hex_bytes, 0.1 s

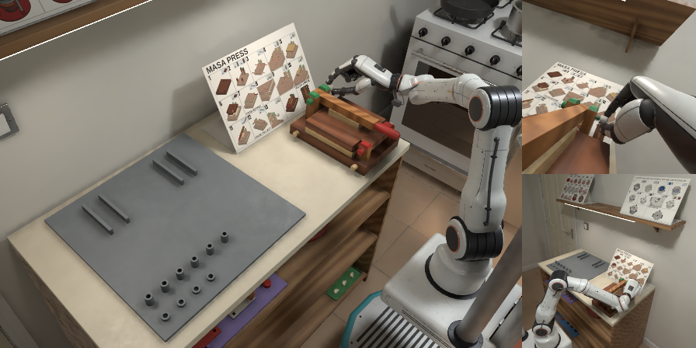R 255 936 1369, -75 62 22, -48 -75 45, 7, tips 21 46 177, 23 83 178, 9 64 89, -15 61 79, -31 59 72. Base. Camera 1070, 0 71 71, 100 -1 0

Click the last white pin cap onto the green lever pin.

80580680A800800800FFF800800800800800800800800800800800800800800800800800800
